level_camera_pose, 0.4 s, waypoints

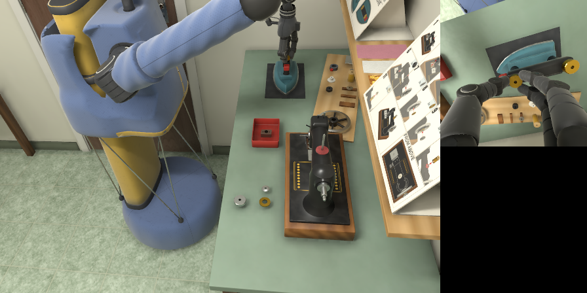R 191 865 1380, 0 100 0, 44 0 90, 16, tips 0 -19 176, 15 19 178, -15 19 178. Base. Camera 1801, -7 70 71, 100 9 0
R548716595500600500544500590016t500500500i500500500m500500500 B500500500

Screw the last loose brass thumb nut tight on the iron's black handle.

R547716596500600501592500540001t500509496i500492497m500494498
